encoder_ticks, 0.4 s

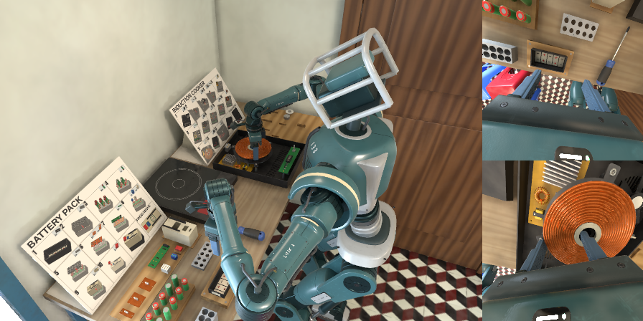R joints 76 52 -84 108 -99 88 25, 436 -226 878, 0 0 -100, 51 -86 0, 67. L joints 61 81 -52 134 -86 100 52, 312 312 970, 0 -1 -100, 1 -100 1, 80. Torso joints 371. Base. Camera -57 912 1856, 34 -69 -64, -91 -41 -4
2918,2644,1091,3279,919,3047,2333,67,2743,2967,1456,3568,1064,3181,2640,80,371,0,0,2048

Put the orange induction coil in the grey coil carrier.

2916,2643,1090,3276,915,3045,2331,57,2743,2968,1456,3568,1064,3181,2640,80,371,0,0,2048
